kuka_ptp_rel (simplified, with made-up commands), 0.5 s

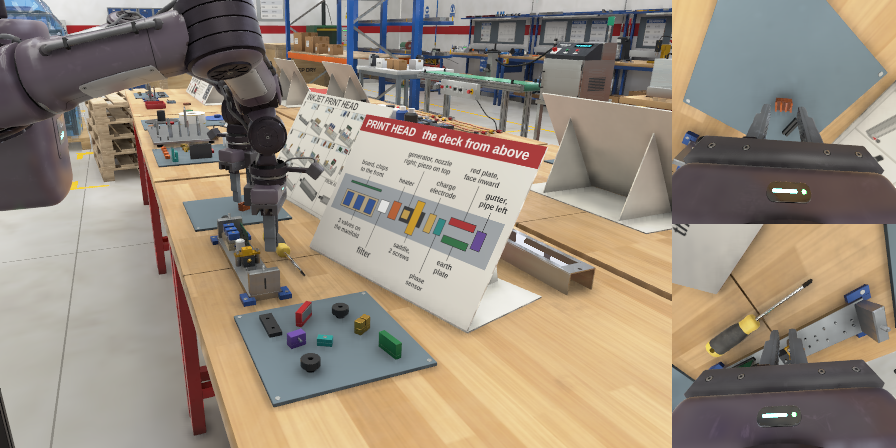R joints 106 21 -115 99 -69 12 12, 468 -69 950, -1 0 -100, -43 -90 0, 13. L joints 112 49 -125 99 -70 11 79, 494 280 945, 0 0 -100, 85 53 0, 38. Torso joints 756. Base. Camera 231 -994 1329, 35 87 -34, 93 -37 0

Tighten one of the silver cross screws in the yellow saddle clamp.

R: PTP_REL {A1 5.01, A2 -2.73, A3 -5.52, A4 3.47, A5 6.17, A6 2.73, A7 -41.68}
L: PTP_REL {A1 0.15, A2 -0.12, A3 0.08, A4 -0.05, A5 -0.20, A6 0.17, A7 0.04}
SET_torso({t1 -1.7})
SET_base({forward -0.1, left 0.4, turn_left 0.09})
